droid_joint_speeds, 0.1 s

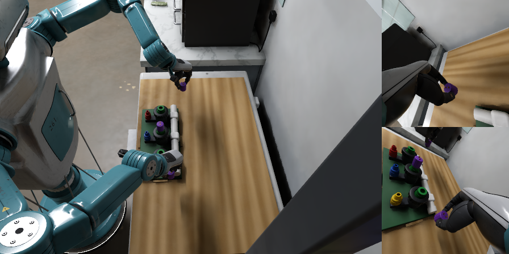R joints 123 51 -125 113 -99 35 -152, 512 -180 111, 0 0 -100, 78 63 0, 10, tips 15 29 124, 15 64 126, 7 45 63. L joints 117 30 -113 100 68 -86 112, 565 194 134, -1 0 -100, -76 -65 0, 10, tips 16 -29 124, 15 -64 125, 6 -45 63. Torso joints 279. Base. Camera 526 -589 900, 6 60 -80, 100 -6 3

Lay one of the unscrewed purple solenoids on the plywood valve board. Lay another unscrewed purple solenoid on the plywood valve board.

[-0.22, 0.00, -0.06, -0.05, -0.50, -0.01, 0.46, 1.00, 0.000, 0.000, 0.000, 0.000, 0.000, 0.000, 0.000, 0.000, 0.000, -0.20, 0.32, -0.12, -0.13, -0.37, 0.71, -0.78, 1.00, 0.000, 0.000, 0.000, 0.000, 0.000, 0.000, 0.000, 0.000, 0.000, 0.000, 0.000, 0.000, 0.00]
